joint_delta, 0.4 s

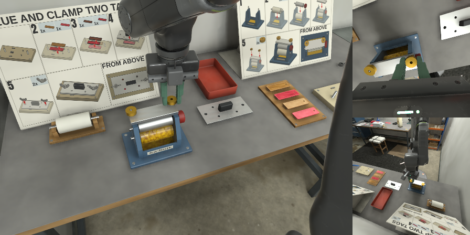R joints 6 35 87 0 58 -155, 544 -107 134, 0 0 -100, -52 -85 0, 24. Torso joints 482. Base. Camera 210 187 535, 50 -47 -72, -66 -75 2

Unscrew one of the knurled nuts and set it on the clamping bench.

R499500499499501401476 B500500500
